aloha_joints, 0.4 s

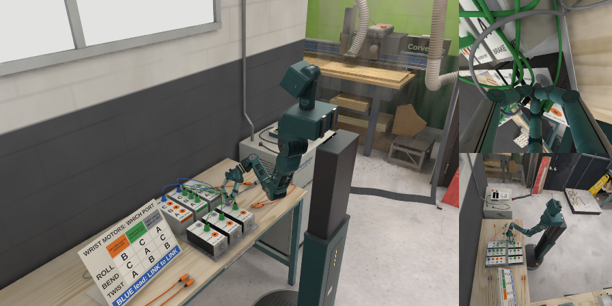R joints 30 16 88 68 -97 140, 450 -10 122, -10 63 -77, -80 -51 -32, 9, tips 0 -15 152, 6 4 148, -13 8 151. Torso joints 752. Base. Camera -559 1183 1252, 56 -67 -48, -78 -63 -2
[0.520, 0.271, 1.544, 1.193, -1.685, 2.435, 0.06, 0.000, -0.015, 0.152, 0.006, 0.004, 0.148, -0.013, 0.008, 0.151, 0.752, 0.000, 0.000, 0.000]

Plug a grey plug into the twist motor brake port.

[0.520, 0.270, 1.534, 1.193, -1.679, 2.424, 0.00, 0.000, -0.009, 0.149, 0.006, 0.003, 0.148, -0.005, 0.005, 0.148, 0.752, 0.000, 0.000, 0.000]
